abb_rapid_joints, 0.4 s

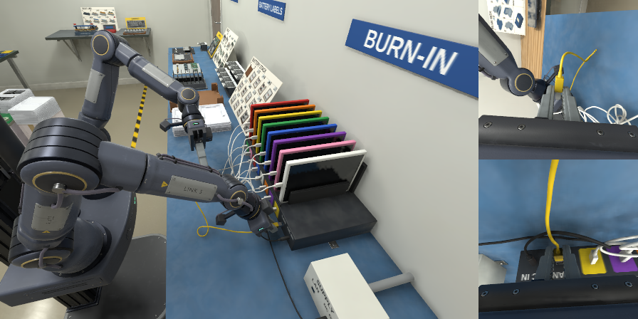R joints -6 34 -9 93 -35 20 23, 628 -241 32, 57 -1 -82, 0 100 0, 13. L joints -8 28 19 99 41 41 -2, 455 -94 184, 7 -86 -50, -4 50 -87, 11. Torso joints 399. Base. Camera 432 -585 607, 20 74 -64, 97 -24 1
T_ROB_R: MoveAbsJ [-5.6,34.2,-8.9,92.9,-35.3,20.4,23.3], vmax, fine, tool0;
T_ROB_R: g_MoveTo 13.0;
T_ROB_L: MoveAbsJ [-8.0,27.7,18.7,98.8,41.3,40.8,-1.9], vmax, fine, tool0;
T_ROB_L: g_MoveTo 11.1;
Set_torso [399.5];
Set_base [0.0,0.0,0.0];

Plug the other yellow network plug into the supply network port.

T_ROB_R: MoveAbsJ [-5.5,34.6,-8.8,92.3,-35.2,20.5,23.3], vmax, fine, tool0;
T_ROB_R: g_MoveTo 8.1;
T_ROB_L: g_MoveTo 7.6;
